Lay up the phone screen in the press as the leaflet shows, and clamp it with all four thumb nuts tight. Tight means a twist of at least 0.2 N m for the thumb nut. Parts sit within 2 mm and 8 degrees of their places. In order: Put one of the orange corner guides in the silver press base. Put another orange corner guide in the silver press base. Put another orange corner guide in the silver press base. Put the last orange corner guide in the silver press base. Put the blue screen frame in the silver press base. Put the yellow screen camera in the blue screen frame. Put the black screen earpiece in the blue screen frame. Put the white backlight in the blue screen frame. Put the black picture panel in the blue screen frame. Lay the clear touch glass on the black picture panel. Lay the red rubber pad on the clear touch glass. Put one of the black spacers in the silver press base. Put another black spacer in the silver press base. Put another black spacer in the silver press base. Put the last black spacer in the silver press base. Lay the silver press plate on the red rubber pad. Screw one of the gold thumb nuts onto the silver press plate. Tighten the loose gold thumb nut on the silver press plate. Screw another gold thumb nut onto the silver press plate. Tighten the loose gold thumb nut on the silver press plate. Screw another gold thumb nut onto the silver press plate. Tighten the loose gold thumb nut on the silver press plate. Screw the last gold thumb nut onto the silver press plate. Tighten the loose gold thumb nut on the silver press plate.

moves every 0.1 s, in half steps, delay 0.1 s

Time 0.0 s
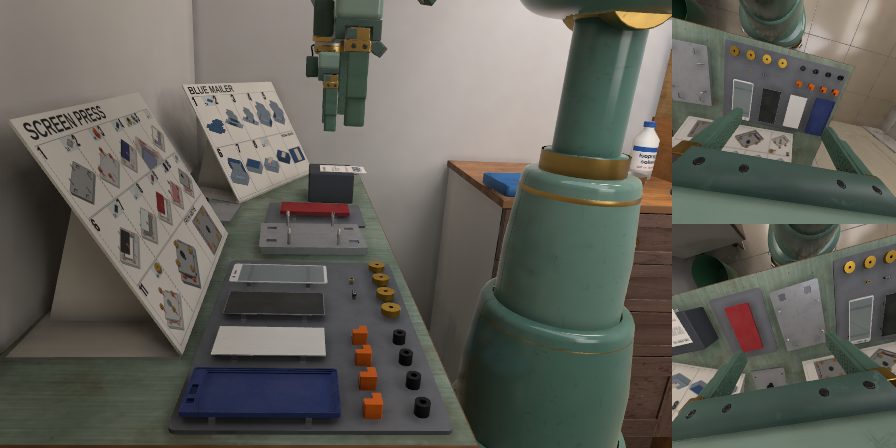C518 R494530489500600500505500400110e538437533 L501516398500600500505500400110e573459388

hold
R506504509 L505512496
R510510524 L509532490
R518516538 L514550483
R522522546 L516562480
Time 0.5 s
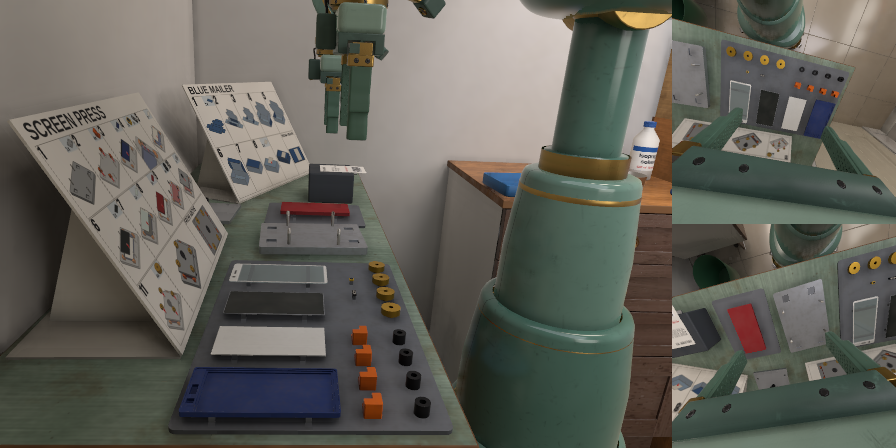C518 R496532492500600500505500400110e539437534 L502521397500600500505500400110e573459386

R523524552 L517568475
R524524554 L516570472
R524524554 L515570474
R526524554 L517570475
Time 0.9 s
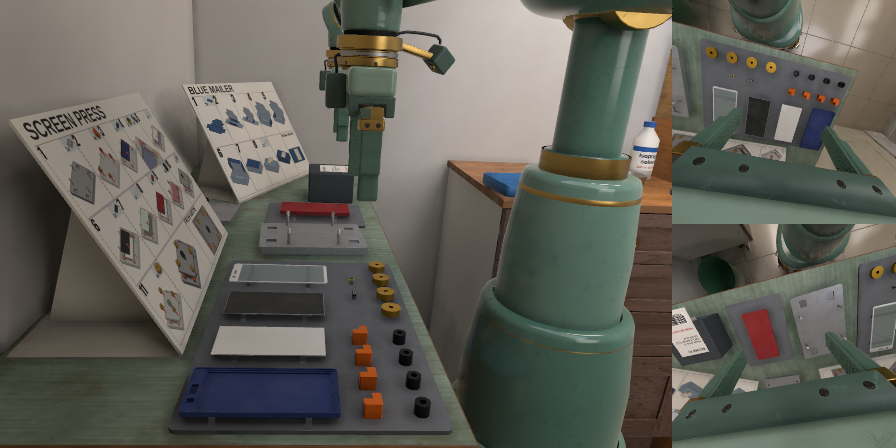C518 R501537504500600500505500400110e544437540 L506536392500600500505500400110e573459380

R523520545 L516560480
R516514533 L513544485
R508508520 L506524492
hold
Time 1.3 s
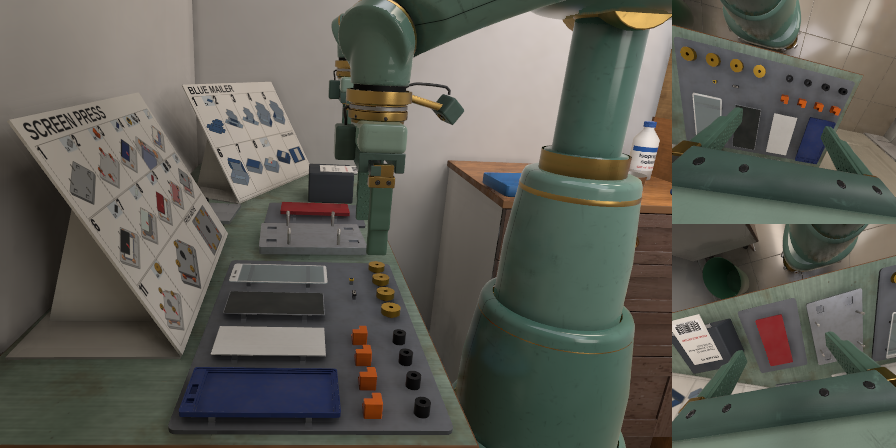C518 R505541513500600500505500400110e548437544 L509548388500600500505500400110e571458377

L501500498
hold
hold
hold
hold
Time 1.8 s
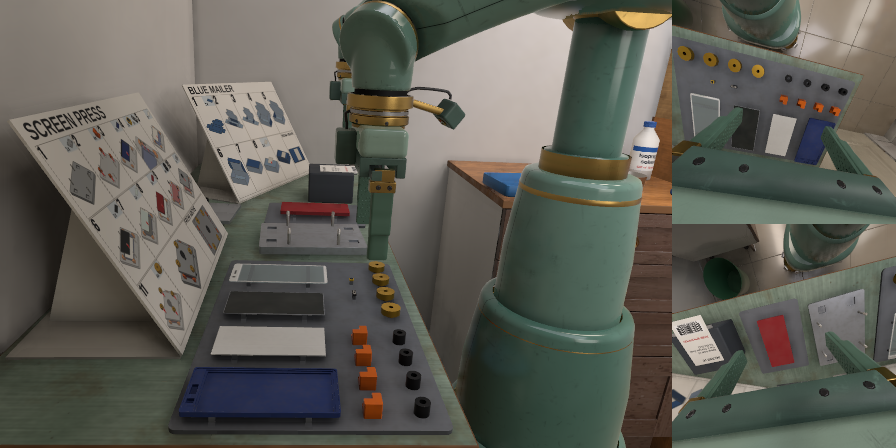C518 R505541513500600500505500400110e548437545 L509549387500600500505500400110e571458377

L501500496 B500498500
L501500488 B500494500
L502500482 B500491500
L502498482 B500490500
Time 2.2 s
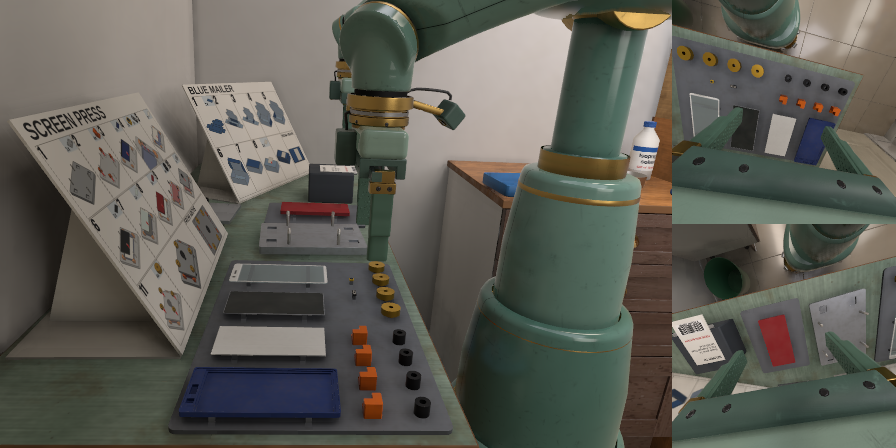C518 R505541514500600501505501400110e548437546 L508549387500600500505500400110e571458378

L500498486 B500491500
L501500488 B500493500
hold
L501500496
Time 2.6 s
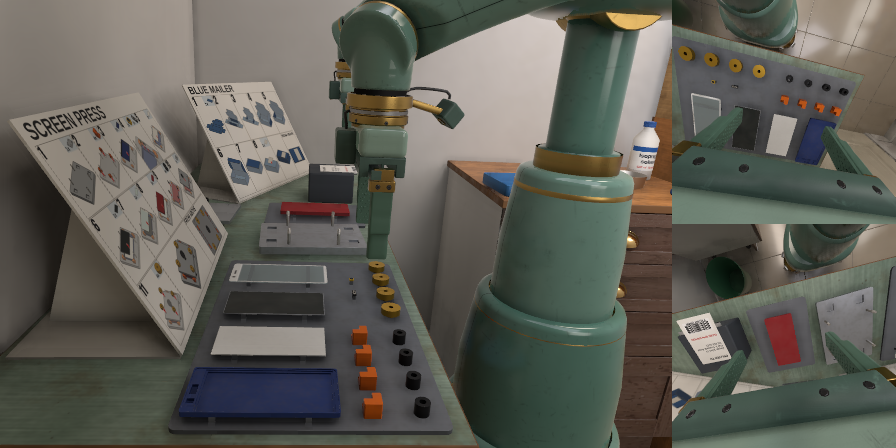C518 R505541518500600500505500400110e548437550 L508549388500600500505500400110e571458380

L501498496 B500499500
L500498493 B500497500
L502500494 B500496500
L500500493 B500496500
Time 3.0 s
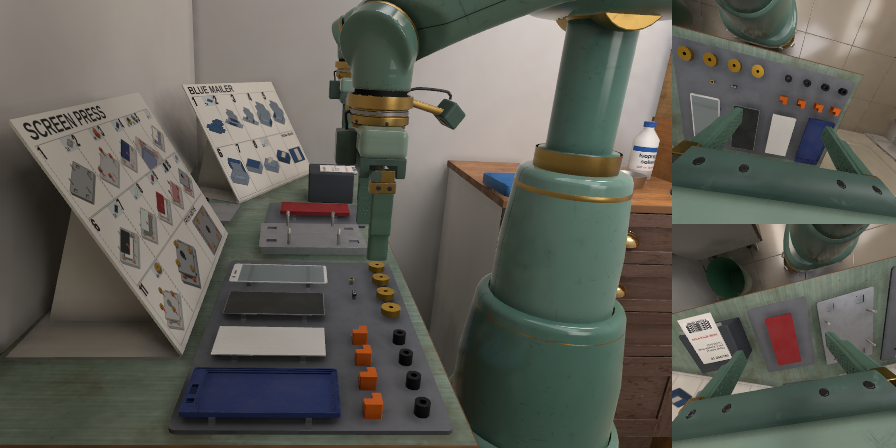C518 R505541519500600500505500400110e548437550 L508549387500600500505500400110e571458380

L501500488 B500495500
L501498484 B500493500
L503498485 B500493500
L502500487 B500492500
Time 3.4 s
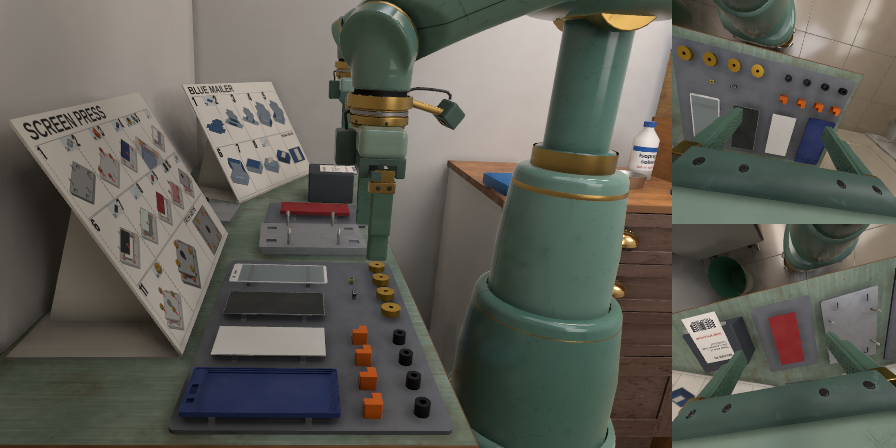C518 R505541521500600500505500400110e548437553 L508549387500600500505500400110e571458381

R502500501 L500500486 B500491500
L501498484 B500491500
L502498479 B500491500
L503500478 B500490500
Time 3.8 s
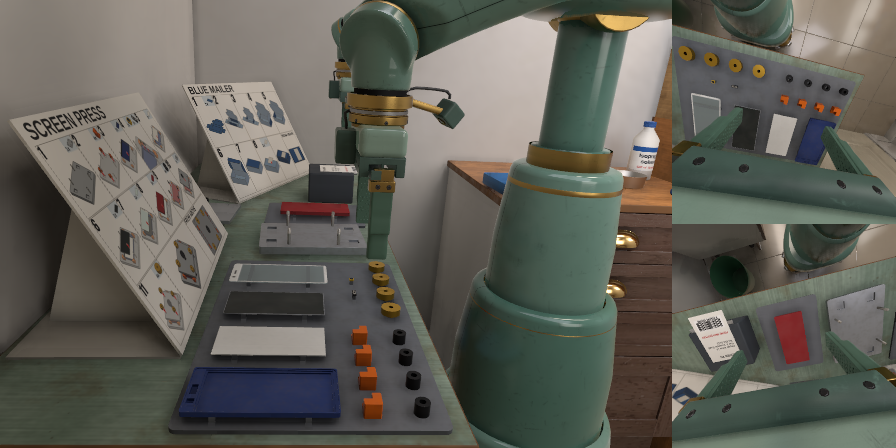C518 R504541525500600500505500400110e548437556 L508549388500600500505500400110e571458383

L502500479 B500489500
L501500481 B500489500
L501500481 B500490500
L502500479 B500490500
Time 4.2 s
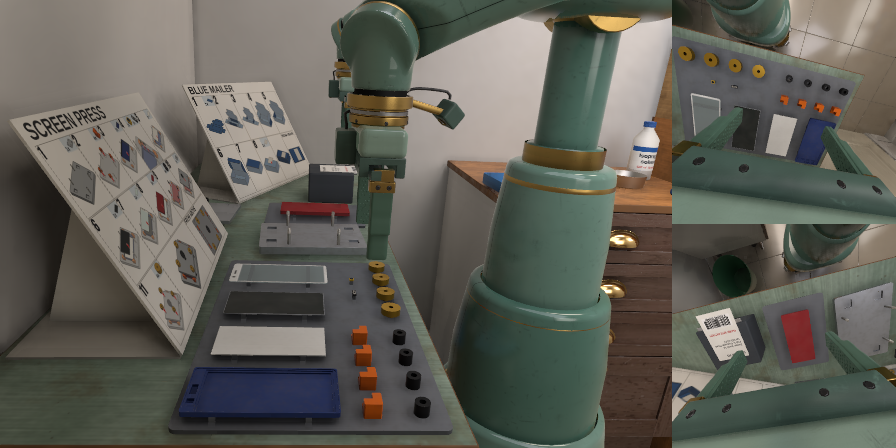C518 R504541530500600500505500400110e547437561 L508549388500600500505500400110e571458385

L501500477 B500489500
L503498478 B500489500
L502498482 B500490500
L502500482 B500490500
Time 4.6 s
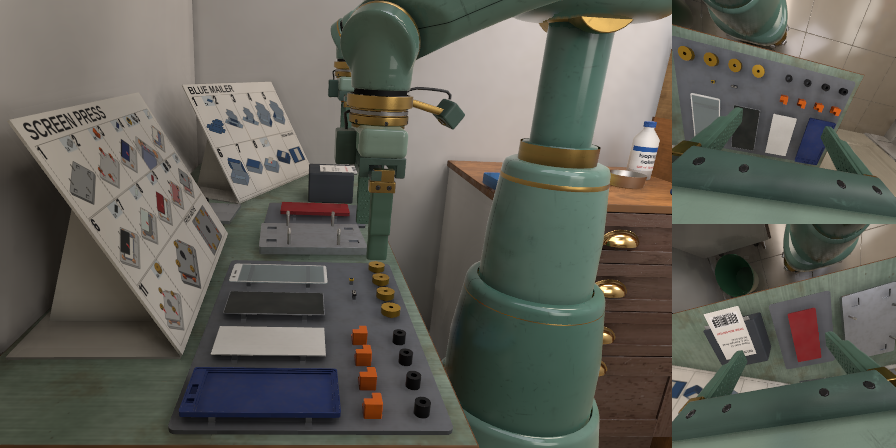C518 R504541534500600500505500400110e547437566 L508549388500600500505500400110e571457388

L501500481 B500491500
L500498483 B500492500
L501500484 B500492500
L502500487 B500493500
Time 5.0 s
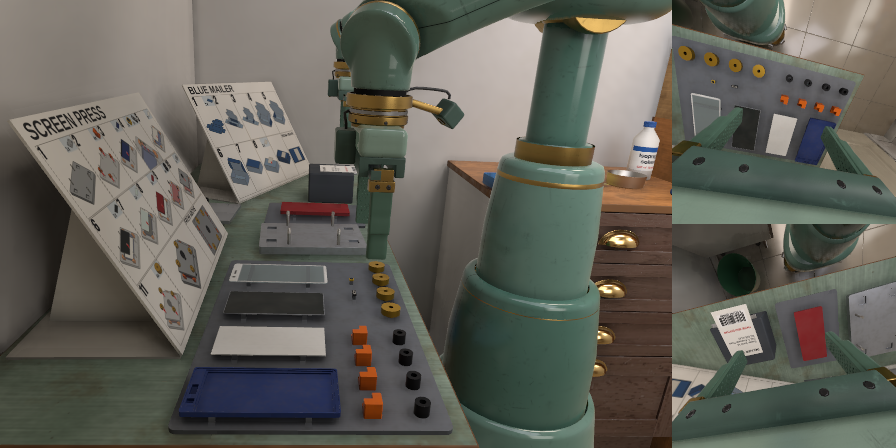C518 R504541538500600500505500400110e547437570 L508549388500600500505500400110e571457390

L502498489 B500494500
L502498489 B500495500
L502500489 B500495500
L501500491 B500496500
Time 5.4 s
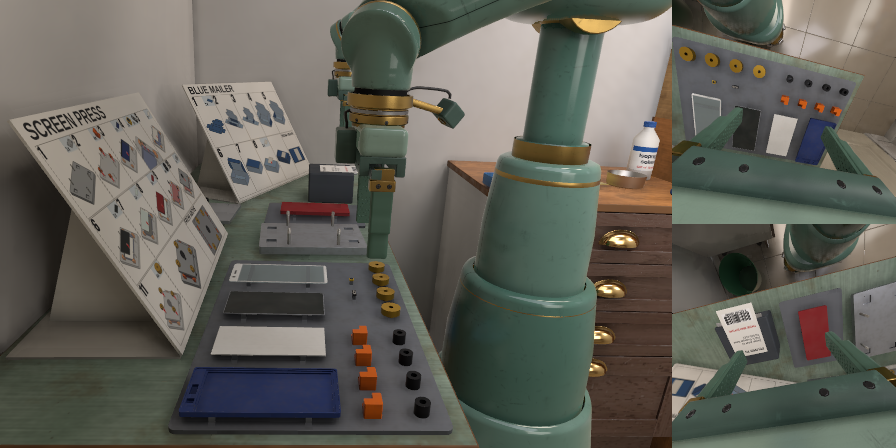C518 R504541541500600500505500400110e547437572 L509549388500600500505500400110e571457391

L501500496
L499500497 B500499500
hold
hold
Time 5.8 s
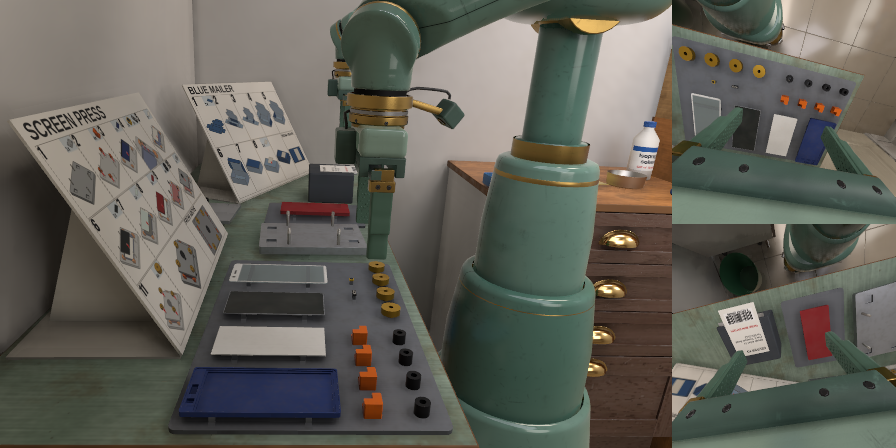C518 R504541542500600500505500400110e547437573 L508549388500600500505500400110e570456392

L501500498 B500499500
L502500497 B500498500
L501498496 B500498500
L501498496 B500497500
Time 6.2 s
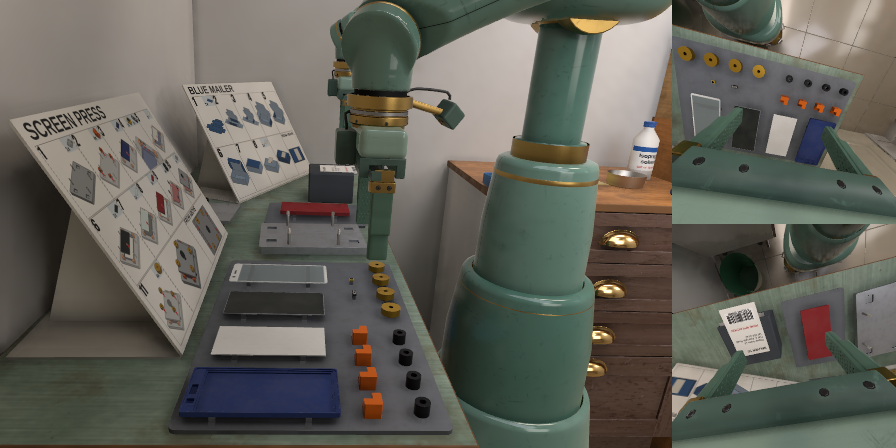C518 R504541542500600500505500400110e547437574 L509549388500600500505500400110e570456392

L500500493 B500496500
L500500493 B500496500
L500498493 B500496500
L501498491 B500496500
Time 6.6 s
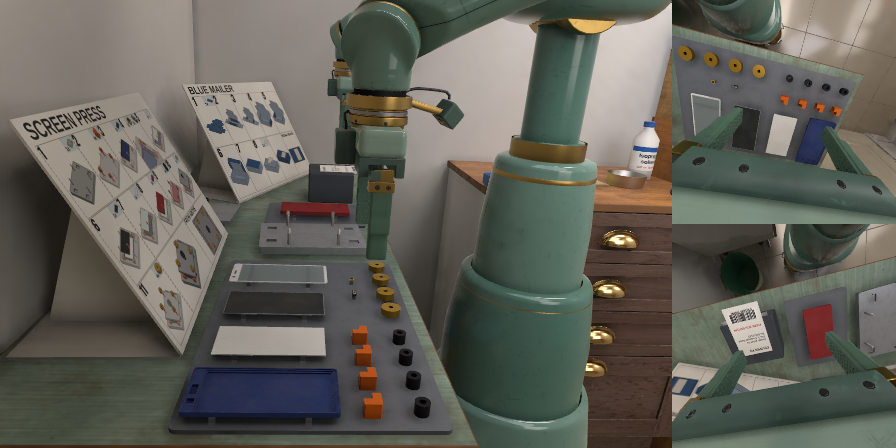C518 R504541544500600500505500400110e547437575 L508549388500600500505500400110e570456393

L502500489 B500495500
L502500489 B500495500
L501500491 B500495500
L502500489 B500494500
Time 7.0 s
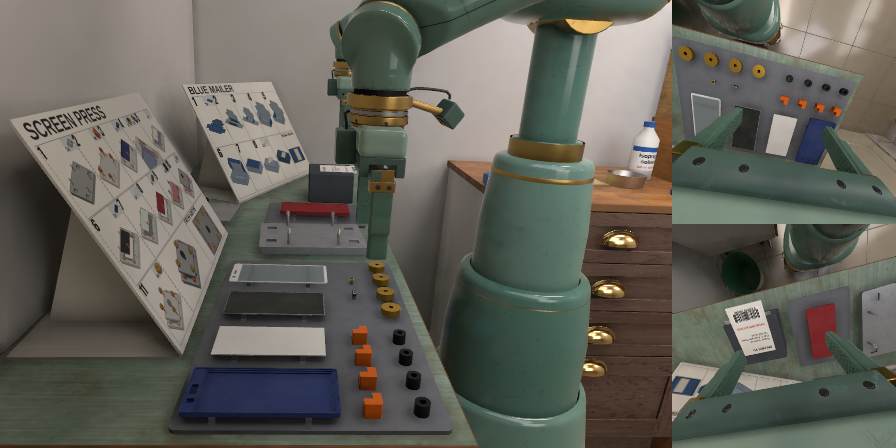C518 R503541546500600500505500400110e546437577 L508549388500600500505500400110e570456394

L502498489 B500494500
L500500500 B500500500
hold
hold
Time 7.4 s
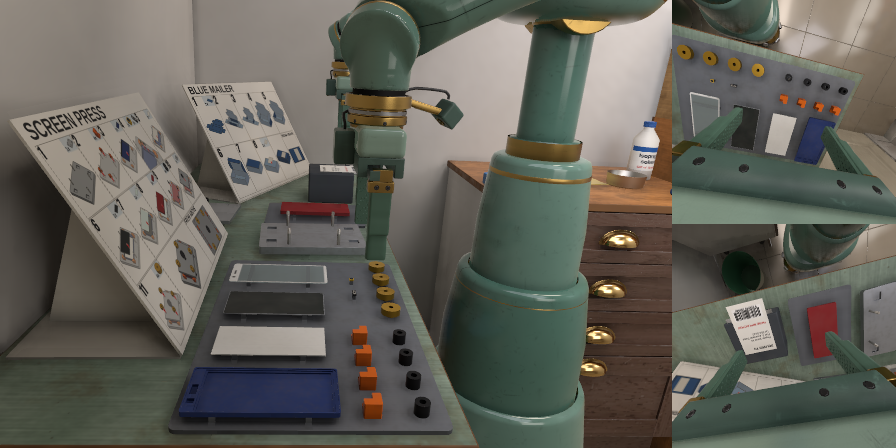C518 R503541546500600500505500400110e546437578 L508549388500600500505500400110e569456394

hold
hold
hold
hold
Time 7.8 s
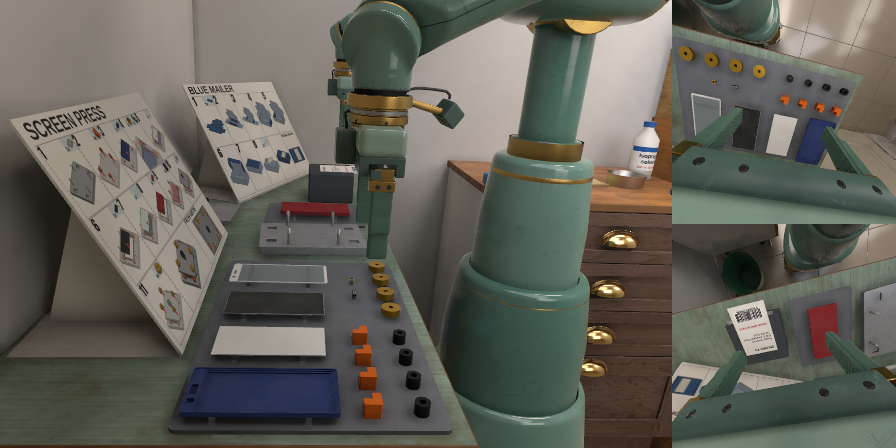C518 R503541547500600500505500400110e546437578 L508549388500600500505500400110e569456394

hold
hold
hold
hold
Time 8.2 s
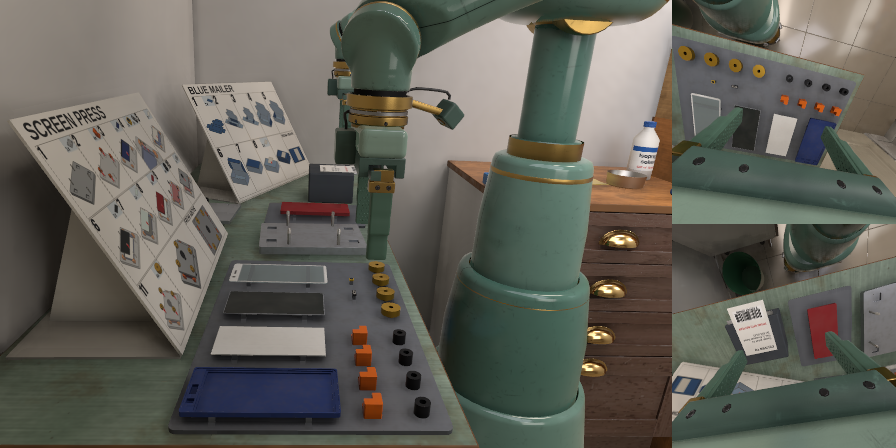C518 R503541546500600500505500400110e546437578 L508549388500600500505500400110e569456394

hold
hold
hold
hold
